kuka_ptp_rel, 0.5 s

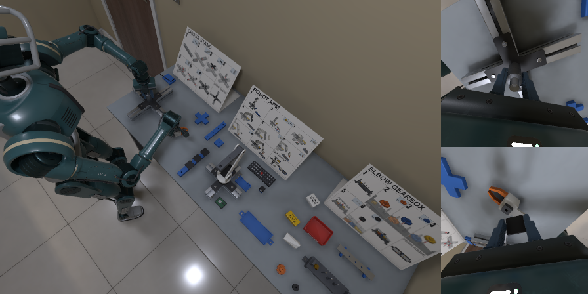R joints 35 7 -35 83 -138 96 82, 485 -23 79, 0 35 -94, -68 -69 -25, 38. L joints 59 51 -79 107 -112 83 136, 415 226 85, 0 1 -100, 99 -16 -1, 29. Torso joints 468. Base. Camera 438 -701 1158, 20 41 -89, 93 -35 5

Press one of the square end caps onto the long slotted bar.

R: PTP_REL {A1 7.14, A2 -12.04, A3 6.44, A4 -23.09, A5 6.15, A6 -1.10, A7 13.15}
R: GRIP(27.6)
L: GRIP(15.9)
